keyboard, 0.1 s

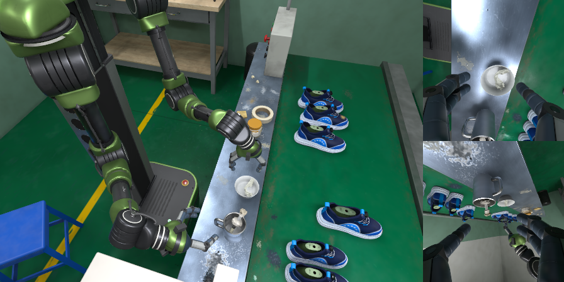R -32 743 288, 65 57 51, -62 0 79, 79, tips 0 -49 145, 12 48 147, -12 48 146. L 125 805 541, 0 100 0, 98 0 -20, 79, tips 0 48 146, 12 -48 147, -12 -48 147. Camera 1680, -1 77 64, 100 1 0

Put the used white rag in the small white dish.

L> a3 r5 w9
